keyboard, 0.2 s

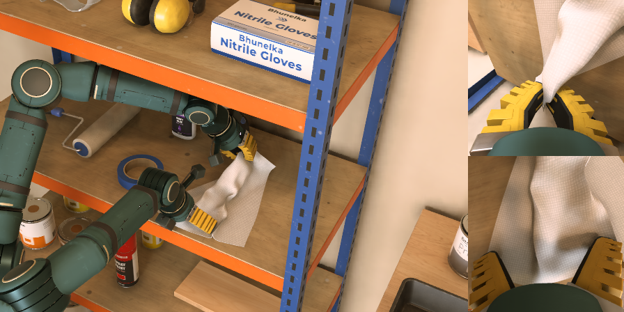R -59 1050 1075, 29 85 45, 84 0 -55, 87. L 64 964 1203, 52 83 21, -80 40 45, 4. Camera 2006, 3 63 78, 100 -4 0

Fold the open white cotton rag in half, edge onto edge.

R> a10 r1 w7 e2 x1
